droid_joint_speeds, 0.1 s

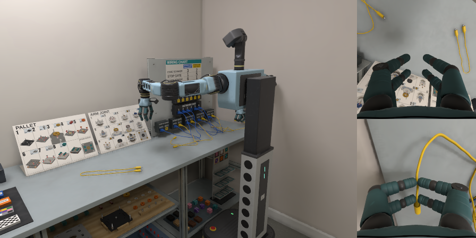R joints 2 83 -34 90 82 -62 -83, 345 -513 41, -5 0 -100, 4 100 -1, 0, tips 19 -7 110, 19 9 110, -19 8 109, -19 -8 109. L joints 70 83 -68 98 87 -92 -50, 436 452 251, 1 0 -100, -42 91 0, 24, tips 18 20 131, 19 -20 131, -19 -20 131, -19 20 131. Torso joints 832. Base. Camera -795 1304 626, 71 -66 -25, -68 -73 -2

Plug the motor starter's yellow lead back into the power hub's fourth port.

[0.70, -0.44, 0.13, 0.22, -0.32, -1.09, 0.56, 1.00, 0.000, 0.009, -0.009, 0.000, -0.019, -0.017, 0.000, -0.009, -0.009, 0.000, 0.010, -0.009, 0.00, 0.00, 0.00, 0.00, 0.00, 0.00, 0.00, 0.78, 0.000, 0.000, 0.000, 0.000, 0.000, 0.000, 0.000, 0.000, 0.000, 0.000, 0.000, 0.000, 0.000, 0.000, 0.000, 0.00]
